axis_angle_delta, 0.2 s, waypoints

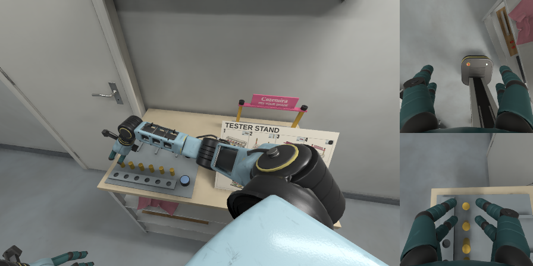R 657 -171 96, 46 26 -85, 49 -87 0, 32, tips 19 -24 131, 19 24 131, -19 24 131, -19 -24 131. L 383 150 119, 0 0 -100, 0 -100 0, 112, tips 19 66 131, 19 -66 131, -19 -66 131, -19 66 131. Base. Head -50 45. Camera 106 -63 665, 45 -55 -70, -77 -64 0

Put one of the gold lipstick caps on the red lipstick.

right position: 1.5 1.0 -2.4; index: 0.0 0.0 0.0; middle: 0.0 0.0 0.0; ring: 0.0 0.0 0.0
base: 0.0 0.0 0.0
